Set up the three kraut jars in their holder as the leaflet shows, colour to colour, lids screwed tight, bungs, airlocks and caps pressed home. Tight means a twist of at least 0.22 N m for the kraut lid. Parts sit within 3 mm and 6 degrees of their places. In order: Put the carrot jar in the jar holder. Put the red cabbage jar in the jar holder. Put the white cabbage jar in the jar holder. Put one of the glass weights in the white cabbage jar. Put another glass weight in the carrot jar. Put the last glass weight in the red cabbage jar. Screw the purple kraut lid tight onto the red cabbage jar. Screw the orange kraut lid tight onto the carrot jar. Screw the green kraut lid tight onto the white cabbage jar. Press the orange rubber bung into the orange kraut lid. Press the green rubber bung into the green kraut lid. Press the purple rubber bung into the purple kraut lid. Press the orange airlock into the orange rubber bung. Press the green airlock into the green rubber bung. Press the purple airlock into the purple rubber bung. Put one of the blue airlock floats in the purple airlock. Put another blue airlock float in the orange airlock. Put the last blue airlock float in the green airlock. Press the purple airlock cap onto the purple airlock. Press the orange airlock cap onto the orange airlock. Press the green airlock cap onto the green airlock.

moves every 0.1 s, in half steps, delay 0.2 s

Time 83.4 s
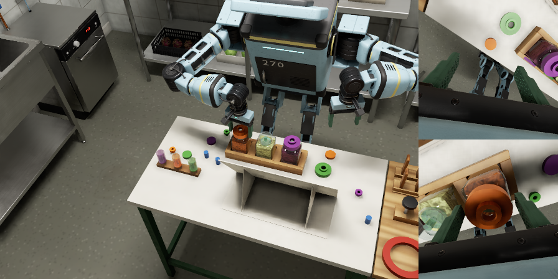C549 R495823539500600500409500542080e431775581 L594797517500600500400500498087e669753528

R500500500500394500500
R500500500500396500500
R500500500500396500500
R500500500500394500500e499486498
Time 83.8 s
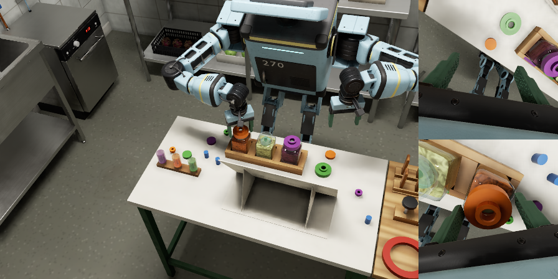C549 R495823539500600500407500464080e431773581 L594797517500600500400500498087e669753528

R500500500500394500500
R500500500500394500500
R500502500500396500500
R500500500500404500480e499486498
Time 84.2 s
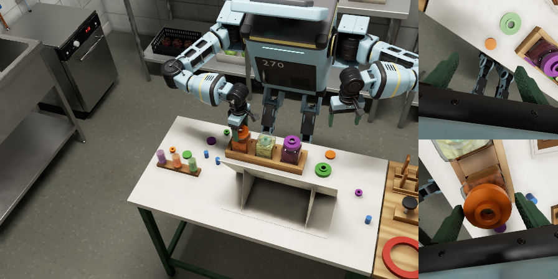C549 R495823539500600500462500408080e431770581 L594797517500600500400500498087e669753528

R500500500500440500500
R499500498498478501500
hold
R502500499500508500500
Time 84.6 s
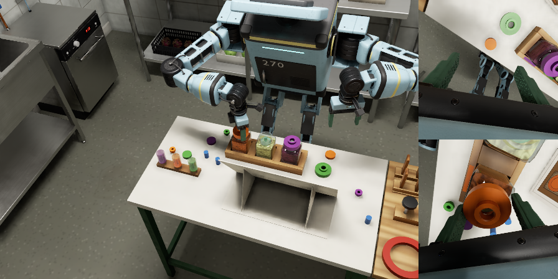C549 R495823539500600500526500403067e430768580 L594797517500600500400500498087e669753528

R502500499500550500493
R502502499500594500504
R499502498500612500500
R501502497500616500500e502508499
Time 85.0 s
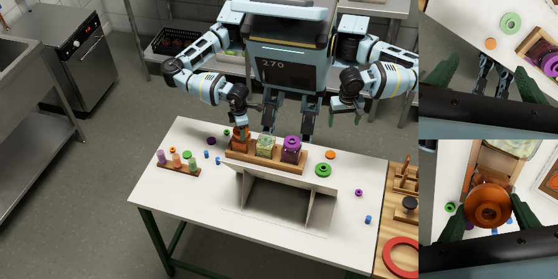C549 R495823539500600500512500401066e430769580 L594797517500600500400500498087e669753528

R501502497500616500500
R500502500500616500500
R500502500500616500500
R500502500500616500500e503510501
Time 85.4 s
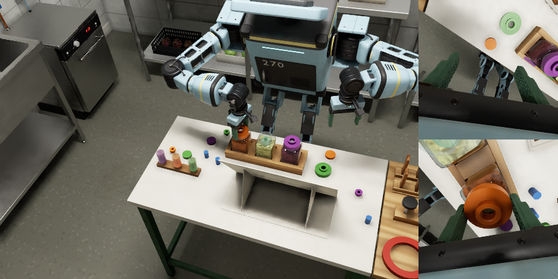C549 R495824539500600500433500426066e431771581 L594797517500600500400500498087e669753528

R499502498500616500500
R499502498500616500500
R499502498500614500500e503512501
R499502498500614500500
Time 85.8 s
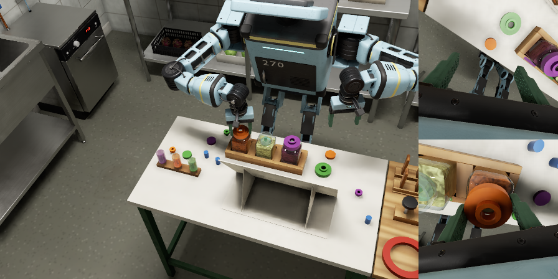C549 R496824539500600500400500506066e431774581 L594797517500600500400500498087e669753528

R499502498500614500500
R500502500500610500500e503512501
R502502499500584500500
R501500497500552500500
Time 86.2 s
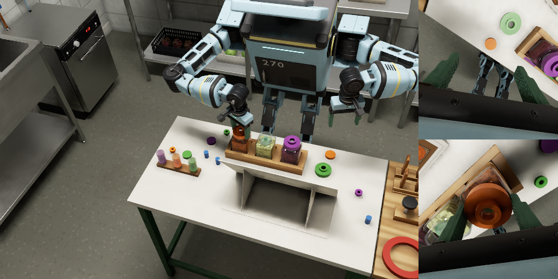C549 R495824539500600501440499580066e432777581 L594797517500600500400500498087e669753528

R501500497500530500500
R501500497498518501500
R502500499500510500500
hold
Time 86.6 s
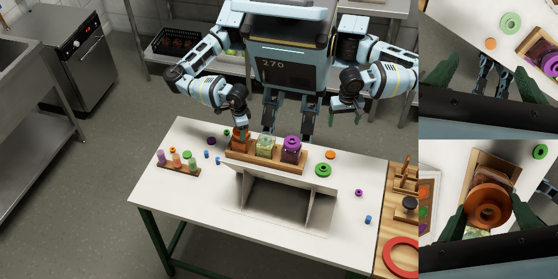C549 R495824539500600500480500598066e432779582 L594797517500600500400500498087e669753528

hold
R501500497500502500514
hold
R502500499
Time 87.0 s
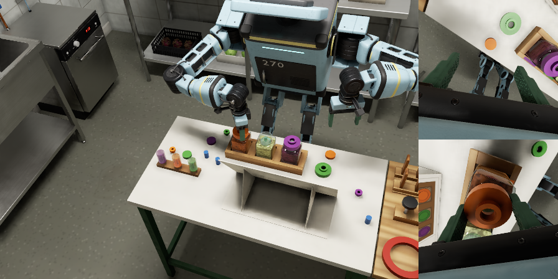C549 R495824539500600500483500599065e432779582 L594797517500600500400500498087e669753528

hold
R501494502 L495504498500494500500
R500482500 L488510490500482500500
R499468498 L478528483500460500500
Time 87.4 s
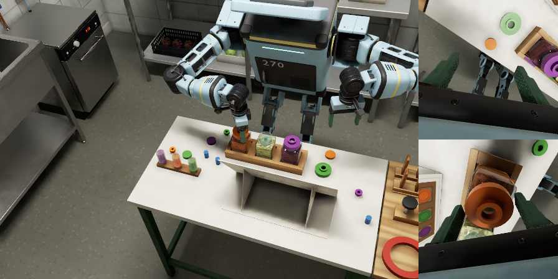C549 R496824539500600500484500599080e432779581 L594797517500600500400500498087e669753528

R499458498 L469554475500434500500
R485462501500498500497 L464572473500418500500
R458476503500496500507 L466574472500412500500e469522475
R422492504500494500491 L467572474498408501500e470522477
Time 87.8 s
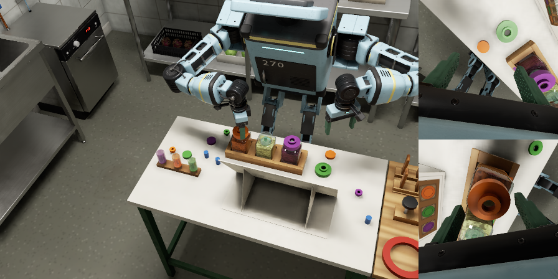C549 R496817539500600500484500599080e432776580 L589804514500600500405500468087e665756524

R389510506500490500500 L470572477498408501500e471528481
R371524509500486500484 L473578480500408500500e472534483
R368524508500486500500 L478580481498408501500e473536487
R371528509500486500492 L484578485498420501500e479536491
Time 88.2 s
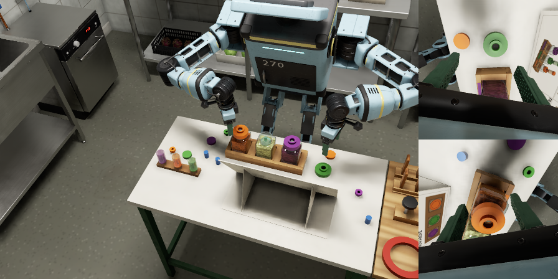C549 R480816540500600500479500598067e424773591 L582820508500600500448500415087e658762519

R372526508500484500500 L492566490498438501500
R375530509501484502496 L497544497500460500500
R376536511501484502500e485492555 L500520500
R381544509500486500500e489494545
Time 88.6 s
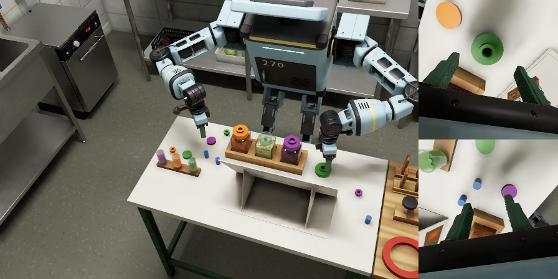C549 R451821542500600500468500595050e415772610 L578837505500600500505500400087e653769517

R391556507500488500500 L500500500498500501500
R417564506500490500500
R448560503498492501500
R477544500499494503500
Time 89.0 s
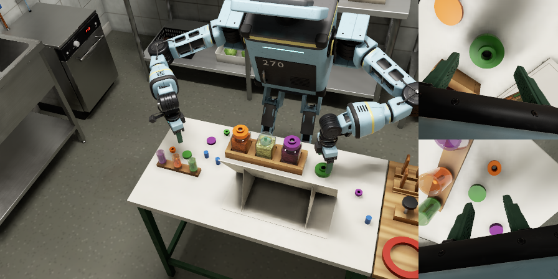C549 R424831544501600501458500591046e413772619 L578839505500600500513500401087e653770517

R496520500
R500504500
hold
hold
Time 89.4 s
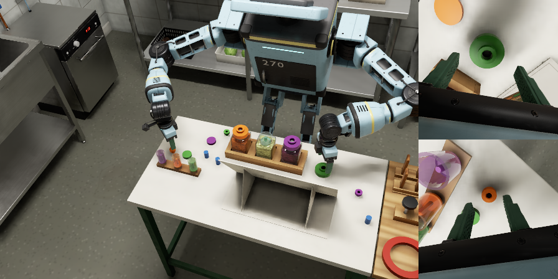C549 R417841544500600500454500589046e413775620 L578839505500600499513500401087e653770517

L501522502
L501542504
L501550504
L501548502
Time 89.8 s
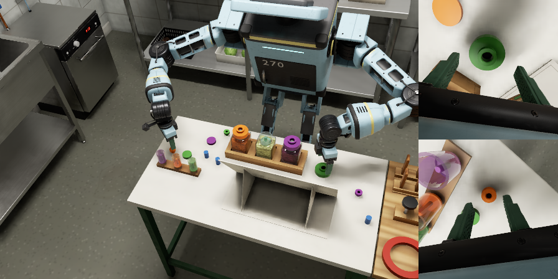C549 R417841544500600500454500589046e413775620 L578843505500600500513500401087e653771517

L500542500
L500530500500500500473
L500514500
hold
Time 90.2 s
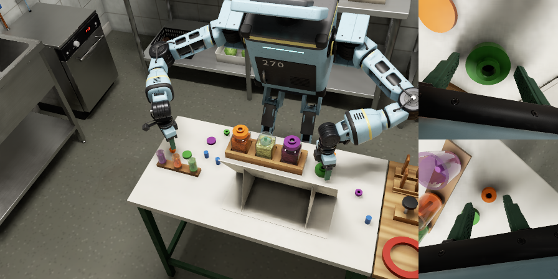C549 R417841544500600500454500589046e413775620 L578852505500600500513500401087e651776517

L500500500
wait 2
L500498500500500500493
L500490500500500500504
L498474501500496500500
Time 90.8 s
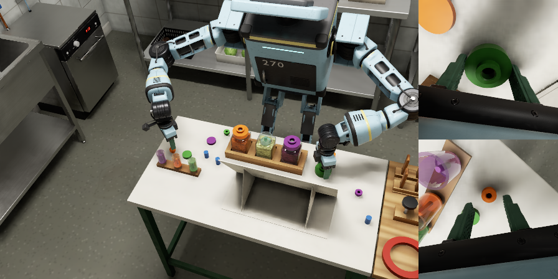C549 R417841544500600500454500589046e413775620 L578853505500600500513500401066e651777518

L496438501500472500500
L493402503502446499500e506460493
L479380508502424499500e495454487
R500500500 L467376515500410500500e478456483
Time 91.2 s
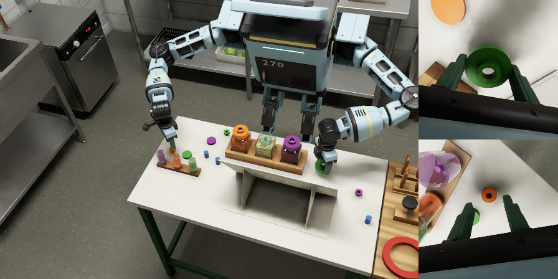C549 R417841544500600500454500589046e413775620 L577843506500600500527500404066e652774517

L452386520500408500500
L439402525502410499500
L426426530502412499500
L417444534500412500500e412474467
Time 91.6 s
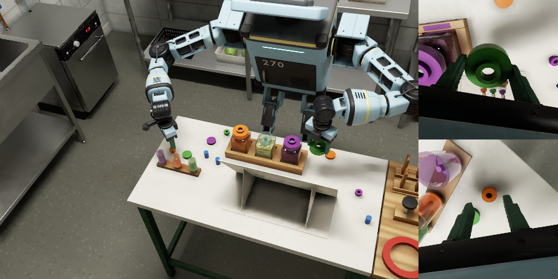C549 R417841544500600500454500589046e413775620 L569817509500600500581500441066e648764514

L410460539500412500500e403476471
L402472542500414500500e395482476
L396480542500414500500e385486484
L389486545501412502500e382486494
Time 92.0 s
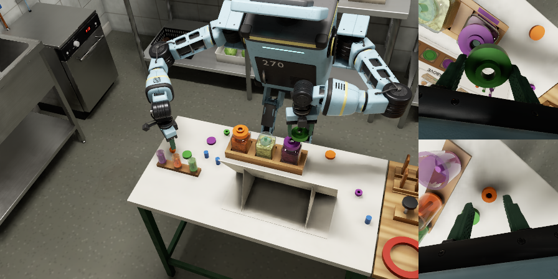C549 R417841544500600500454499589046e413775620 L550806517500600500600500505066e629759507

L387494547501416502500
L410510539500436500500
L439522525500456500500
L472516511501478502500
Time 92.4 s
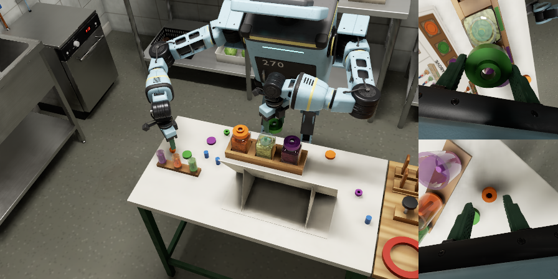C549 R417841544500600500454500589046e413775620 L526804527501600500578500562066e603756505

hold
hold
L500500500
L498506501
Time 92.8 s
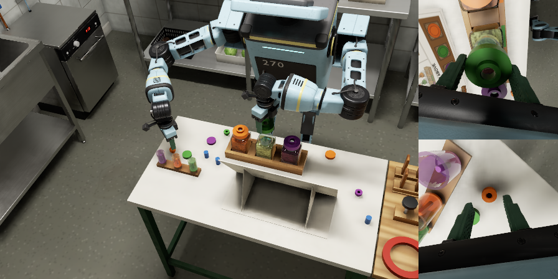C549 R417841544500600500454500589046e413775620 L521806529500600500568500573066e594757507

L499528498
L499550498
L499558498
L500552500498500501500
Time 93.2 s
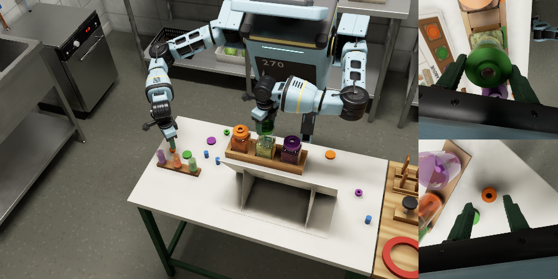C549 R417841544500600500454500589046e413775620 L521811529500600500569500573066e594759507

L502540499
L502528499
L500514500
hold
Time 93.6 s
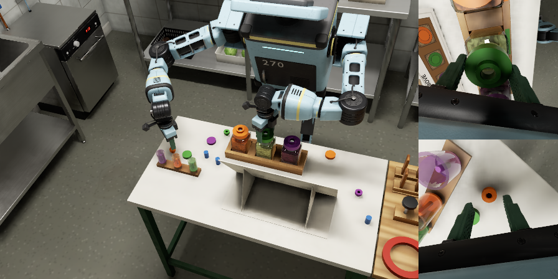C549 R417841544500600500454500589046e413775620 L521821529500600500569500573066e595765507

hold
L500502500500548500500
L500502500500596500500
L500502500500612500500
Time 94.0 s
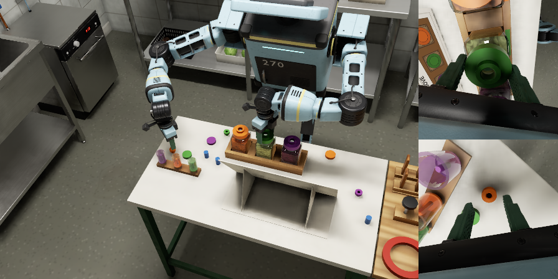C549 R417841544500600500454500589046e413775620 L521822529500600500572500569066e595766507

L500504500500614500500e501488497
L500504500500616500500
L502504499500616500500
L502504499500614500500
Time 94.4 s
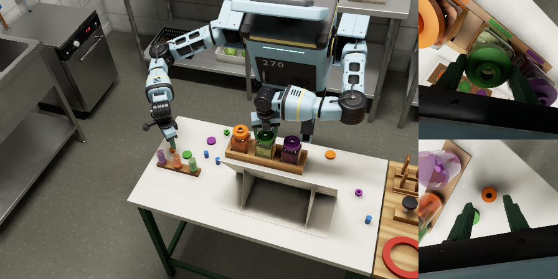C549 R417841544500600500454500589046e413775620 L521822529500600500600500492066e595764507

L500504500500614500500
L500504500500614500500
L500504500500616500500
L500504500500616500500
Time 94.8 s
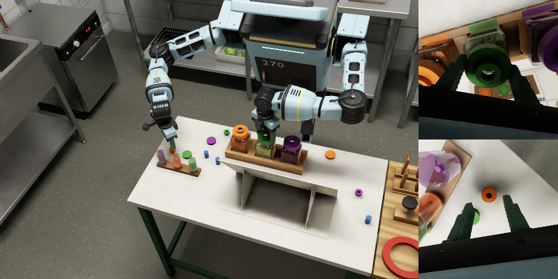C549 R417841544500600500454500589046e413775620 L521822529500600500558500418066e595763507

L500504500500614500500e500490500
L500502500500616500500
L500502500500616500500
L500502500500614500500
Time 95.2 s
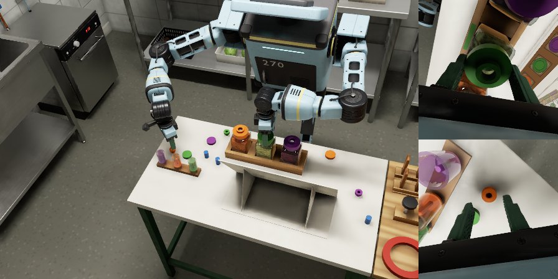C549 R417840544500600500454500589046e413775620 L521822529500600500474500403066e595762507

L500502500500614500500
L500504500500614500500
L500504500500614500500
L500504500500616500500
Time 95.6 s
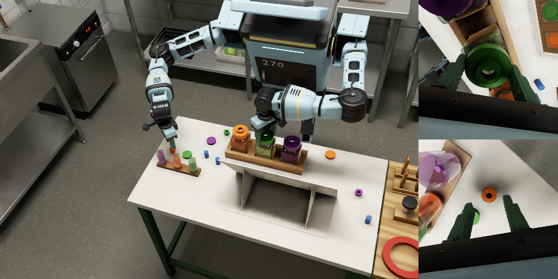C549 R417841544500600500454500589046e413775620 L521822529500600500410500457066e595761507

L500504500500616500500e498492501
L500504500500614500500
L500504500500614500500
L502504499500614500500
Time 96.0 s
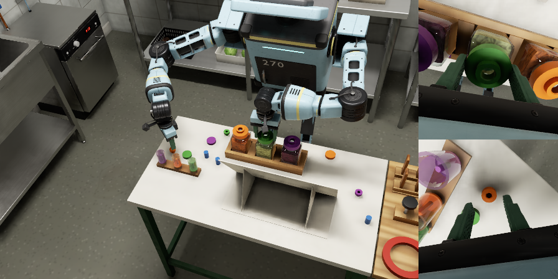C549 R417840544500600500454500589046e413775620 L521823529500600500409500542066e594760507

L502504499500614500500
L500504500500614500500
L500504500500606500514
L502504499500566500500
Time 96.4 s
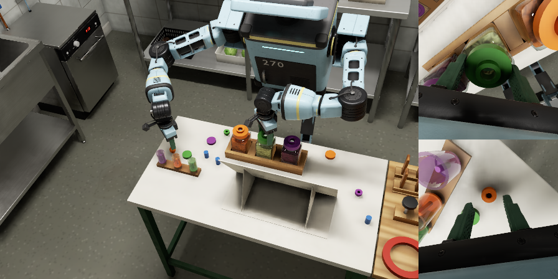C549 R417841544500600500454500589046e413775620 L521823529500600500474500597066e594760507

L500502500500524500500
hold
L500498500500492500500
L500500500500452500500e502494499
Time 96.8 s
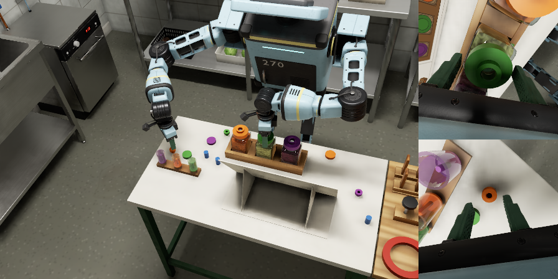C549 R417841544500600500454500589046e413775620 L521823529500600500515500599080e594760507

L500500500500410500500
L500500500500392500500
L500500500500392500500
L500500500500390500500
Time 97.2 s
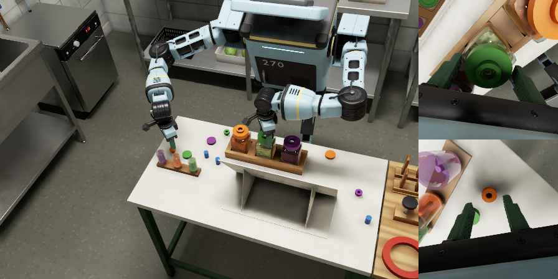C549 R417841544500600500454500589046e413775620 L521823529500600500469500595080e594759507

L500500500500390500500
L500500500500390500500e500498500
L500500500500390500500
L500500500500390500500
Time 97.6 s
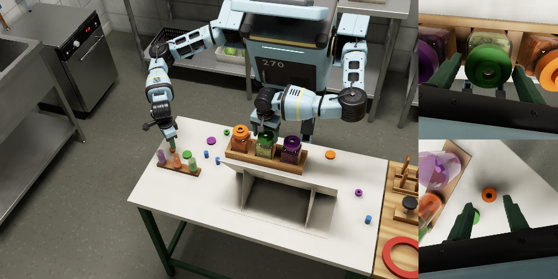C549 R417841544500600500454500589046e413775620 L521823529500600500409500541080e594761507

L502502499500390500500
L502500499500390500500
L500500500500392500500
L498500501500392500500
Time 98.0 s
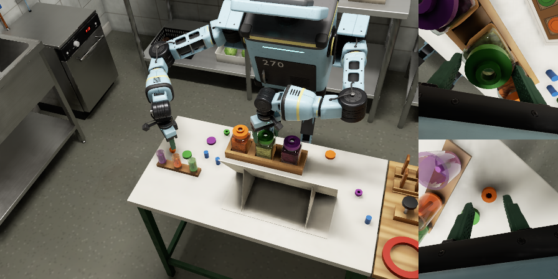C549 R417841544500600500454500589046e413775620 L521823529500600500409500458080e594761507

L498500501500398500480e499498498
L500500500500436500500
L501500502500478500500
L500498500
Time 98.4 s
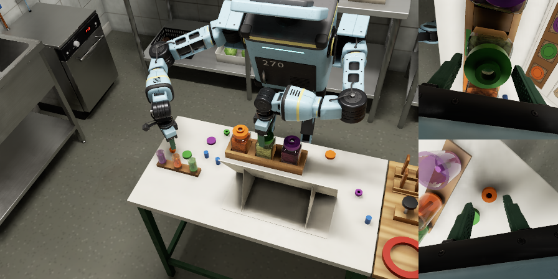C549 R417841544500600500454499589046e413775620 L521823529500600500463500407072e594762507

L500498500500508500500
L500498500500546500493
L500498500500584500504
L500498500500600500500
